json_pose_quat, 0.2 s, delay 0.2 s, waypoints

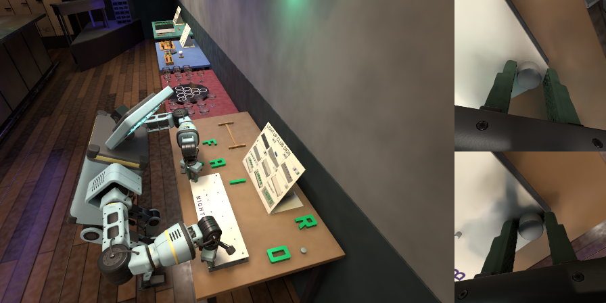R 399 -549 59, -1 0 -100, -48 -88 0, 32. L 401 -68 57, 0 2 -100, -69 72 2, 31. Base. Camera 337 -1064 1018, 20 76 -62, 96 -27 -2
{"right": {"position": [0.399, -0.549, 0.059], "rotation": [0.001, -0.969, 0.245, 0.006], "gripper": 0.032}, "left": {"position": [0.401, -0.068, 0.057], "rotation": [0.001, -0.374, 0.928, 0.008], "gripper": 0.031}, "base": [0.000, 0.000, 0.000]}

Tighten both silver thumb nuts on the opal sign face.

{"right": {"position": [0.399, -0.549, 0.060], "rotation": [0.000, -0.994, 0.112, 0.006]}, "left": {"position": [0.402, -0.069, 0.059], "rotation": [0.002, -0.495, 0.869, 0.003]}}
